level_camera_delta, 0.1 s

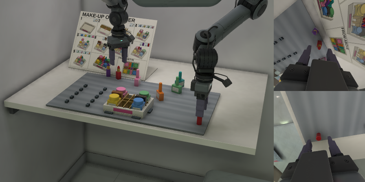R 264 698 1431, 0 100 0, 32 0 95, 56. L -69 669 1873, 0 100 0, 85 0 53, 55. Base. Camera 767, 1 40 92, 100 -3 0

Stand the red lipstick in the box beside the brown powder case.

R500500500 L500503500500501500500 B500500500
